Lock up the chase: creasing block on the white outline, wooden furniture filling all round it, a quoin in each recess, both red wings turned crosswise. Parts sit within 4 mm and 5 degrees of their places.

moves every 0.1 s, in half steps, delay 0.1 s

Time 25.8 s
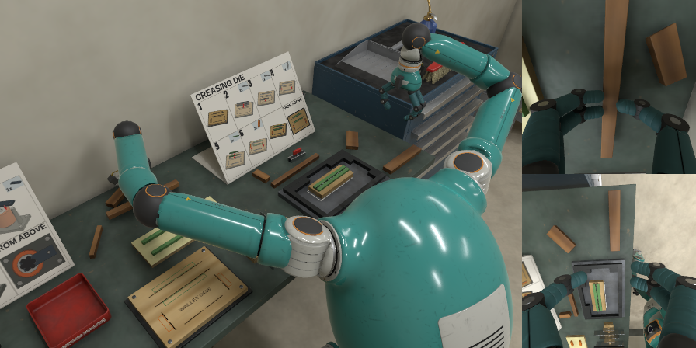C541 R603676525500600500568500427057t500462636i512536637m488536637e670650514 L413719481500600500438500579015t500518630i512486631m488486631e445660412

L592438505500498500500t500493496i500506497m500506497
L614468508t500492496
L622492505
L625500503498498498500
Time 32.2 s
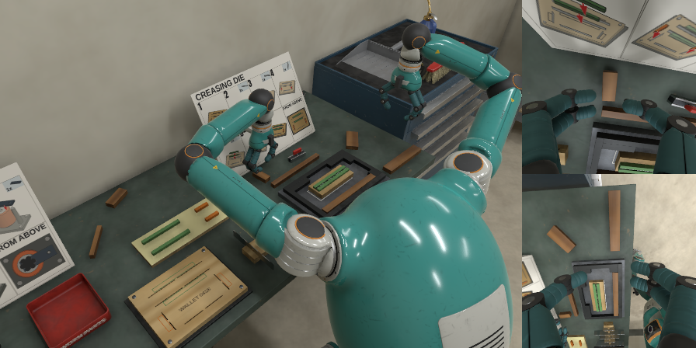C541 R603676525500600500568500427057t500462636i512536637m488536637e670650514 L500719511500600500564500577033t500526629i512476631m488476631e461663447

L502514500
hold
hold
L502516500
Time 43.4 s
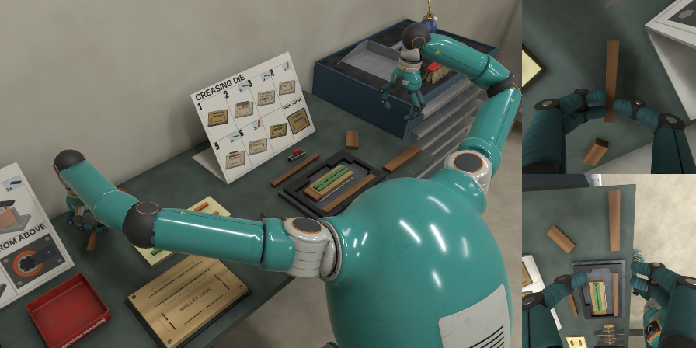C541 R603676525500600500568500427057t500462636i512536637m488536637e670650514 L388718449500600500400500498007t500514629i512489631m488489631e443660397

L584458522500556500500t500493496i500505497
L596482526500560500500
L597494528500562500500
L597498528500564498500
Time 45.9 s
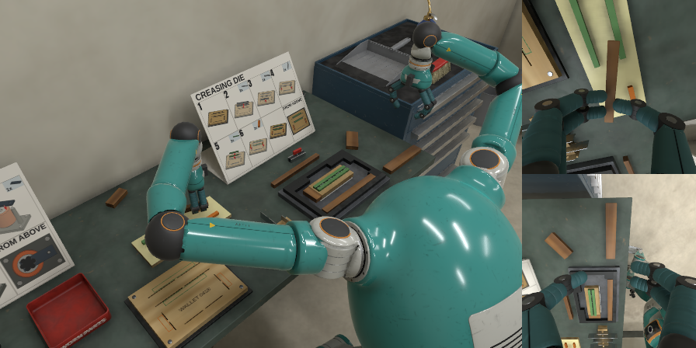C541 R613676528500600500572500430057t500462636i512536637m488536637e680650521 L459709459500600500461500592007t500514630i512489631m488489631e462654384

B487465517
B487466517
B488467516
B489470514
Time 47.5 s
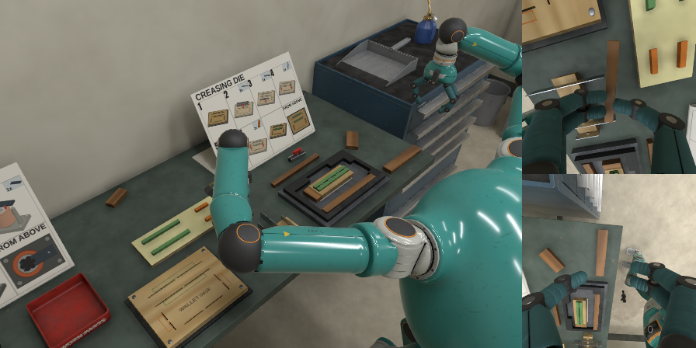C541 R630676534500600500578500437057t500462636i512536637m488536637e698650533 L488709453500600500461500592007t500514630i512489631m488489631e492654379

L590502539500558500500
L598502542500568500500
L598500542500572500500
L596498540500572500500e498494566
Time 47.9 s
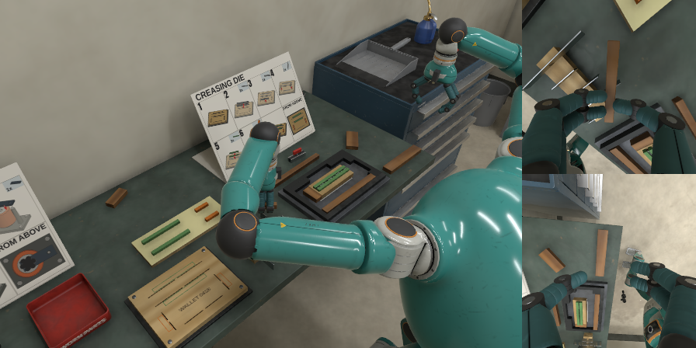C541 R630676534500600500578500437057t500462636i512536637m488536637e698650533 L508709462500600500510500600007t500514630i512489631m488490631e491655390

L598500540500572498500
L598502542500568498500
L596506542500566500500
L584512536500554500500
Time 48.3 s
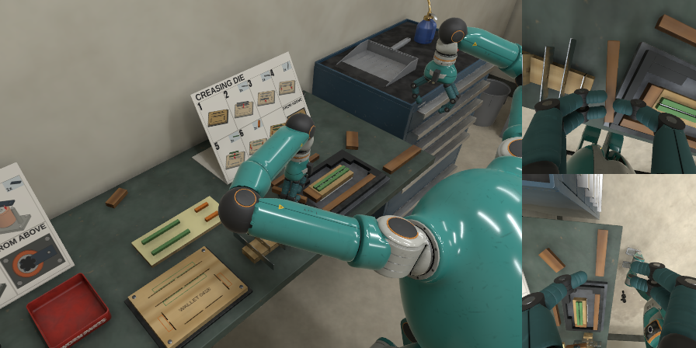C541 R630676534500600500578500437057t500462636i512536637m488536637e698650533 L530710471499600500559501581007t500514630i512490631m488490631e491655407

L569520529500540498500
L540526517500522498500i500506497m500505498
L513530506
L500522500
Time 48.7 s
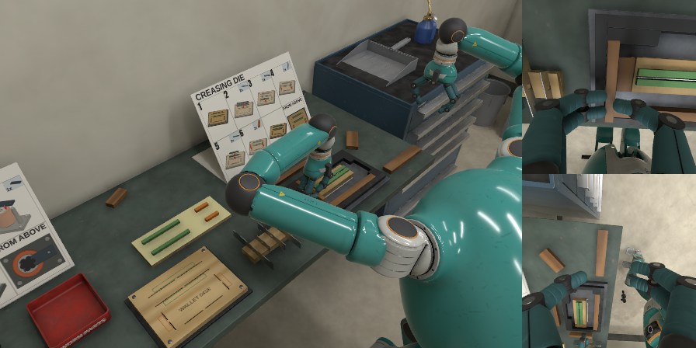C541 R630676535500600500578500437057t500462636i512536637m488536637e698650533 L539714475500600500573501568007t500514630i512490631m488490631e493657417

L498510500
L500502500
hold
L500500500
hold
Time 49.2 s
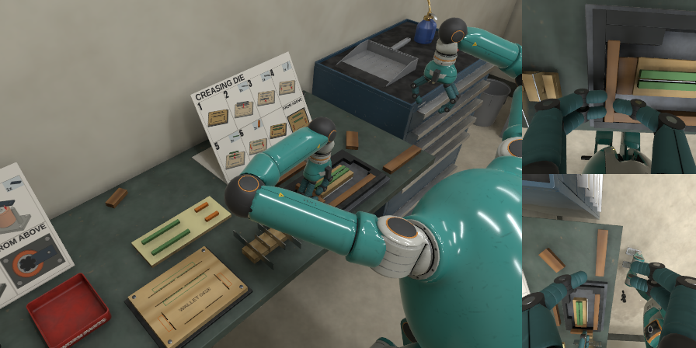C541 R630676534500600500578500437057t500462636i512536637m488536637e698650533 L539716475500600500573500568007t500514630i512490631m488490631e493659417

L500502500
L500508500503500504500
L498514498507500507500
L500512496
L503506494e498496496
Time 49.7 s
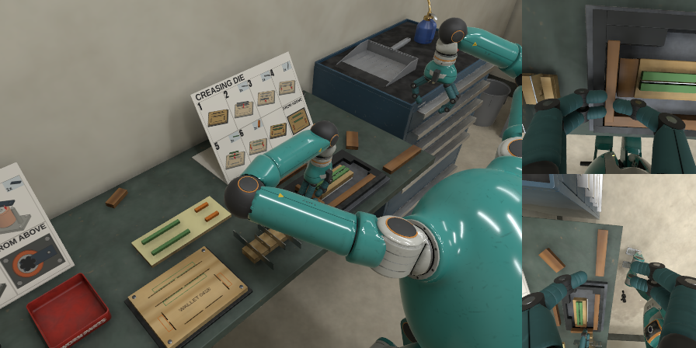C541 R630676534500600500578500437057t500462636i512536637m488536637e698650533 L539719475497600503573500568007t500514630i512490631m488490631e492660416

L500506496496500498500e498494498
L498508500495500495500
L498512502497500496500
L498512500498500498500
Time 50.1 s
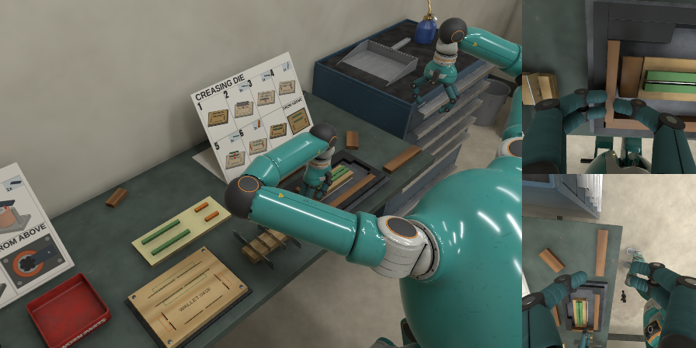C541 R630676535500600500578500437057t500462636i512536637m488536637e698650533 L539720475499600500573500568007t500514630i512490631m488490631e492660416

hold
L500502500
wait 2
Rt500502497i500496494m500496494 Lt500495497i500504497m500504498
Rt500505493 L500498500t500498499i500502499m500501499
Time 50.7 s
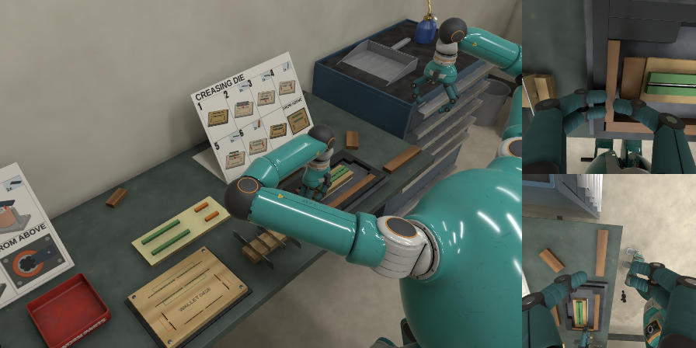C541 R630676534500600500578500437055t500463636i512535636m488535636e698650533 L539721475500600500573500568007t500514630i512490631m488490631e492660416

Ri500496495m500496495 L500496500t500501500i500499500m500499500
Ri500496498m500496498 L500490500t500502500i500498500m500498500
Rt500501499 L497470496t500504500i500496500m500496500
R498504500t500502500 L489448489t500503500i500496500m500496500
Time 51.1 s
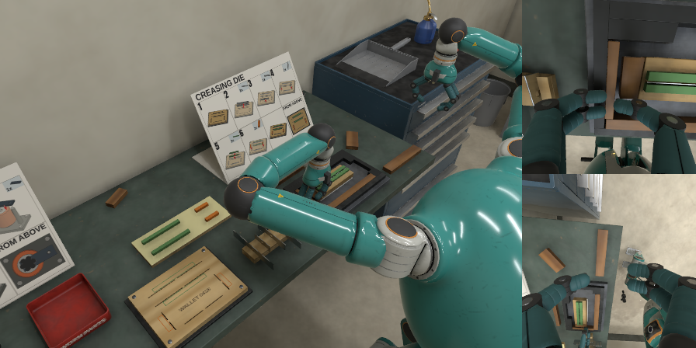C541 R630676535500600500578500437046t500467629i512530631m488530631e698650533 L539718474500600500573500568011t500516630i512488631m488488631e492659415

R492524499500502500500t500503500 L471432470t500501500
R484552496500506500500t500500502i500498500m500498500 L451422454i500498500m500498500
R474586495500510500500t500502500i500499500m500499500 L439426440
R466612494500514500500 L434436431
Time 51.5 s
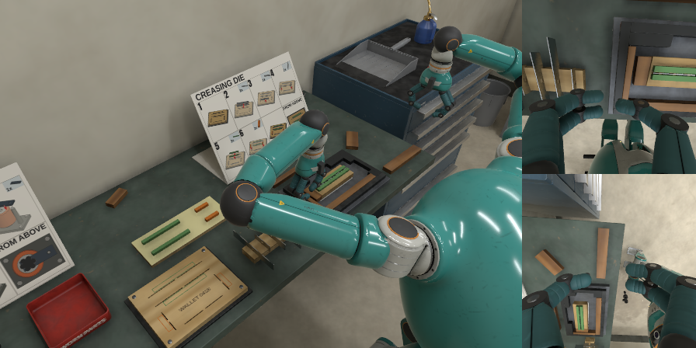C541 R628684534500600500576500435043t500468630i512528631m488528631e698652533 L531704467500600501573500568015t500517630i512485631m488485631e491654406

R464620496500516500500i500501500m500501500 L435442436
R468618496500516500500 L440446444
R478602497500510502500e491528509 L451458456
R488580497500504502500 L462468463e511488457
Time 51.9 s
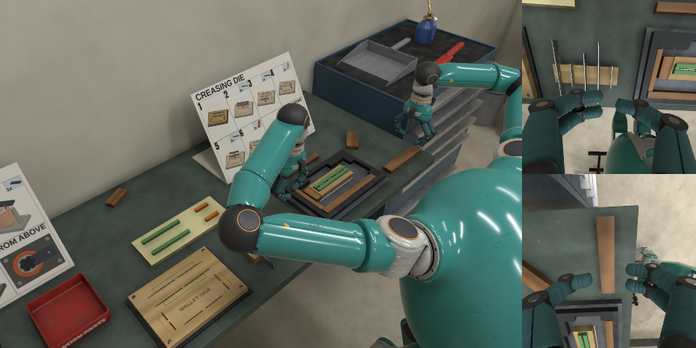C541 R621710533501600499568499427041t500470629i512529631m488529631e695660537 L517692453500600501573500568015t500517630i512485631m488484631e492650386

R496554498 L475478475
R498534500 L484488486
R498518500 L493496493
hold
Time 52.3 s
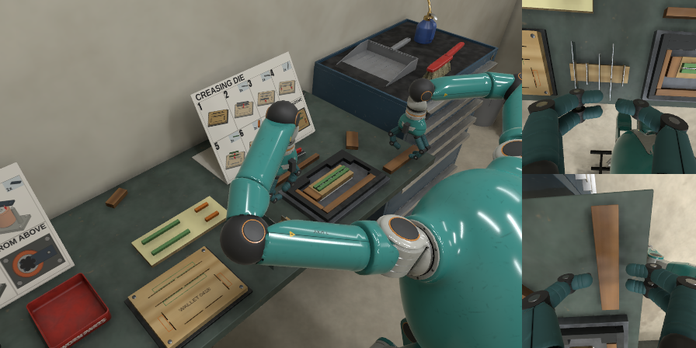C541 R620721533500600499567500426041t500470629i512529631m488529631e694664538 L512688448500600500573500568015t500517630i512485631m488484631e494649378

L500500500
hold
R500502502
R500516500
R498528498
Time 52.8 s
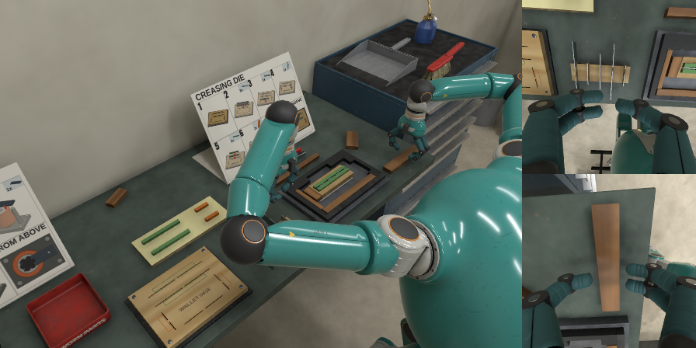C541 R619723533500600500567500426041t500470629i512529631m488529631e694665538 L512688448500600500573500568015t500517630i512485631m488484631e494649379

R498526498502502500500
R500518500
R500508500500500500500
hold
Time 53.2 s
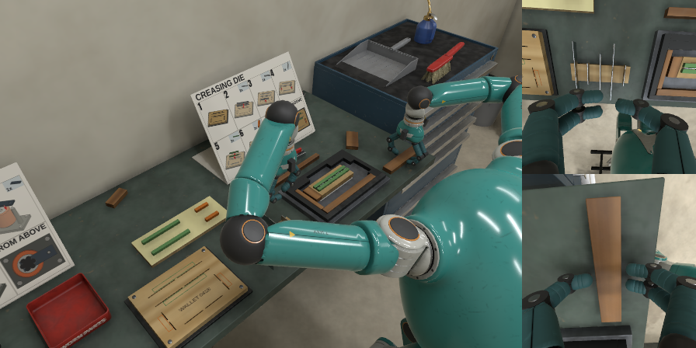C541 R619727532500600500567500425041t500470629i512529631m488529631e694666538 L512688448500600500573500568015t500517630i512485631m488484631e494649379

hold
Rt500504500i500496500m500496500
Rt500505500i500495500m500495500
Ri500495500m500495500
Rt500503500i500495500m500495500
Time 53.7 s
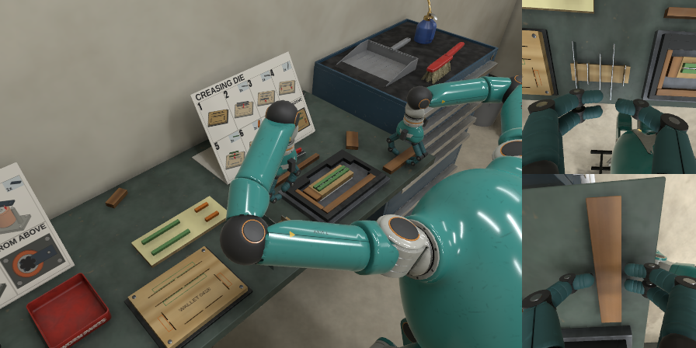C541 R619727532500600500567500426034t500474629i512525631m488525631e694666538 L512688448500600500573500568015t500517630i512485631m488484631e494649379

Ri500495500m500495500
Rt500502500i500495500m500495500
Rt500499500i500499500m500499500
Rt500501499i500498499m500498499
R500500502t500502498
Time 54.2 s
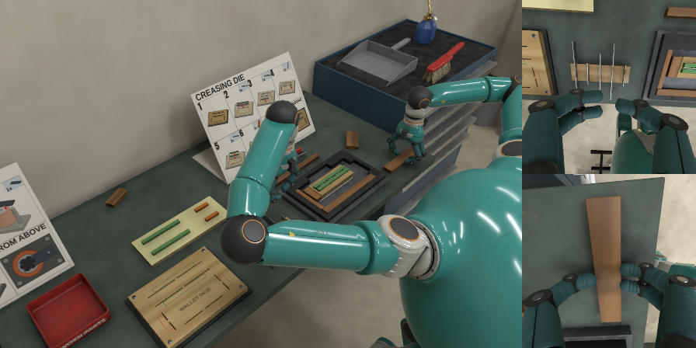C541 R619727532500600500567500426029t500475630i512521631m488521631e694666538 L512688448500600500573500568015t500517630i512485631m488484631e494649379

R500494502t500504499i500497499m500497499
R500482500m500497499
R495458495i500497499m500497499
R485436488t500504498i500496499m500496499
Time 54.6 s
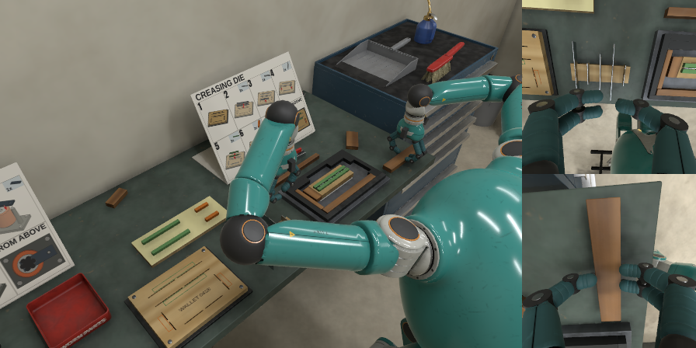C541 R619722532500600500567500426028t500476630i512521631m488521631e693665538 L512688449500600500573500568015t500517630i512485631m488484631e494649379

R459430471t500505498
R433438452t500506497i500495498m500495498
R413462437500498500500
R404486430t500507497i500494498m500494498e377500517
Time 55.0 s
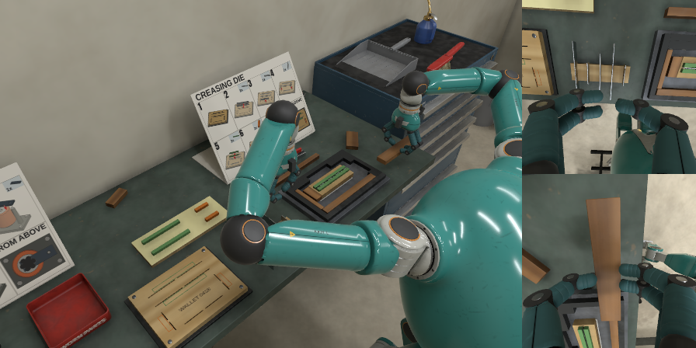C541 R606710523500600500567500426027t500476630i512520631m488520631e677663542 L512688448500600500573500568015t500517630i512485631m488484631e494649379

R398498425e370502508
R396500425e370500496
R398502425
R398500427
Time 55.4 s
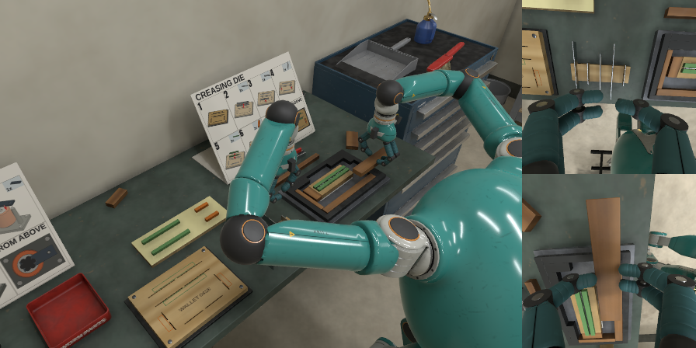C541 R583709506500600500567500426027t500476630i512520631m488520631e648663542 L512687448500600500573500568015t500517630i512485631m488484631e494649379

R400502427500498500500
R406502432
R422510442
R445518457
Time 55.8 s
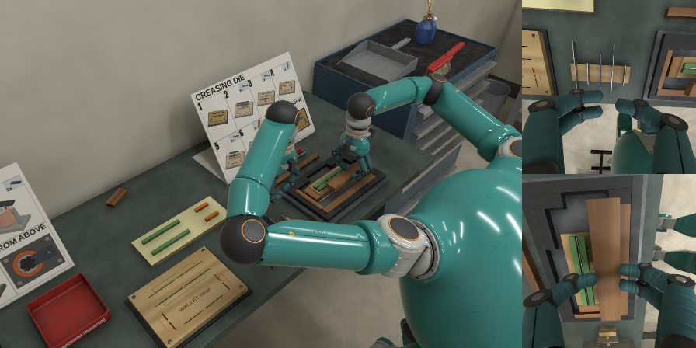C541 R563711492501600501568500427027t500476630i512520631m488520631e624663533 L512688448500600500573500568015t500517630i512485631m488484631e494649379

R473526477
R493528493
R502520500
R502508500
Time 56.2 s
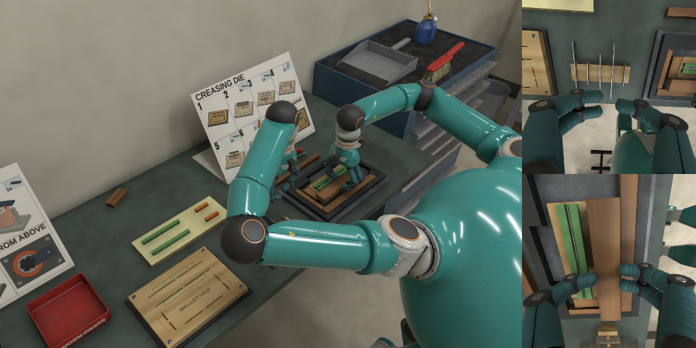C541 R560716489501600500568500427027t500476630i512520631m488520631e620666531 L512688449500600500573500568015t500517630i512485631m488484631e494649379

R500502500500500502500
R500500500
hold
hold
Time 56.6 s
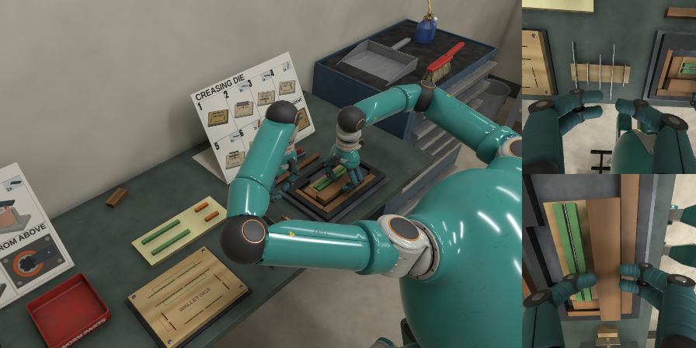C541 R560716489500600500568500427027t500476630i512520631m488520631e621666531 L512688448500600500573500568015t500517630i512485631m488484631e494649379

R504506498507498509500
R506512497514498518500
R505510495512500514500
R500504496507500507500
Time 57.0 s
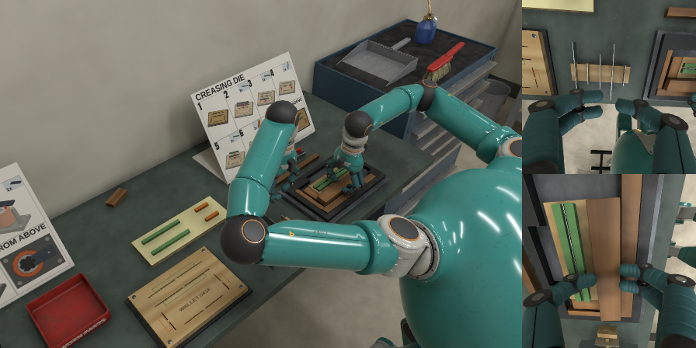C541 R560718488491599507568511427027t500476630i512520631m488520631e622666532 L512688448500600500573500568015t500517630i512485631m488484631e494649379

R498504498502500500500
R498508500497500496500
R500508500
R500504502
